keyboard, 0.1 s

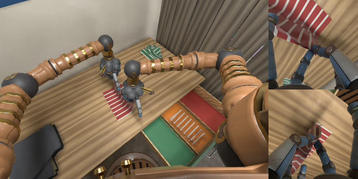R -8 737 399, -1 100 -1, -92 -1 -39, 1, tips 0 -9 179, 115 0 177, 0 11 180, -115 0 177. L -151 735 581, 0 100 -1, -91 0 -42, 0, tips 0 8 179, 115 0 177, -1 -12 179, -115 0 177. Base. Head -15 57. Camera 1738, 0 84 54, 100 0 0

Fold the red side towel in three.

R> d6 f9 w5 L> d6 f9 w5 x1
